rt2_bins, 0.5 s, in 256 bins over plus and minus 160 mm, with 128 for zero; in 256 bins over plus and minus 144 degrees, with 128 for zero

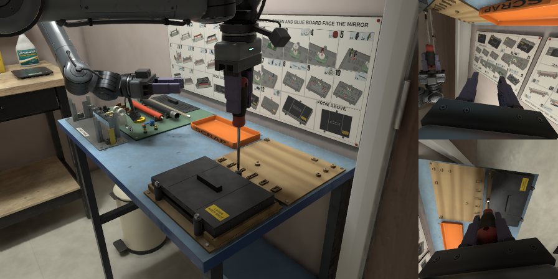R 267 -246 189, 0 0 -100, -96 -29 0, 32. L 317 54 162, 70 -71 0, 71 70 0, 44. Base. Camera -147 -679 385, 56 72 -41, 78 -62 -3

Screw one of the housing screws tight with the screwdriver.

0 128 128 123 128 128 105 255 128 128 128 128 128 128 137 128 128 128
